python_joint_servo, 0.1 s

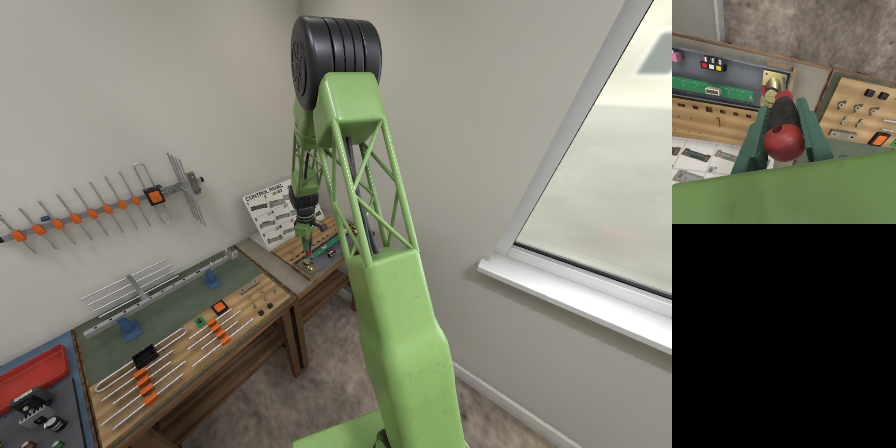R joints -7 32 116 0 32 127, 740 81 157, 0 0 -100, -86 51 0, 32. Torso joints 615. Base. Camera 25 170 760, 79 -23 -56, -28 -96 0
arm.servo_j([-0.118, 0.551, 2.031, -0.001, 0.556, 2.223])
arm.gripper.move(0.032)
torso.move(0.615)
base.move(0.000, 0.000, 0.000)

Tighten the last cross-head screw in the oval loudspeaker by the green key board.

arm.servo_j([-0.119, 0.550, 2.031, -0.001, 0.558, 2.191])
arm.gripper.move(0.001)
